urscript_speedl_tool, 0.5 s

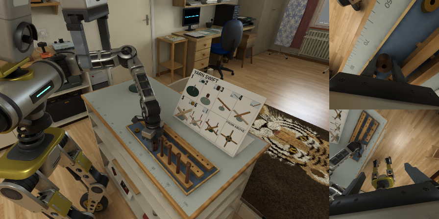R -155 131 419, 0 100 0, -8 0 -100, 110. L -53 632 619, 0 100 -1, 49 0 87, 39. Base. Camera 661, 0 57 82, 100 0 0

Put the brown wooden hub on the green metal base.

speedl(in_tool([0.000, 0.000, 0.000, 0.00, 0.00, 0.00]), a=5) # right
rq_move(0) # right
speedl(in_tool([0.009, 0.010, -0.127, 0.00, 0.00, 0.00]), a=5) # left
rq_move(255) # left
set_base([0.000, 0.000, 0.000])
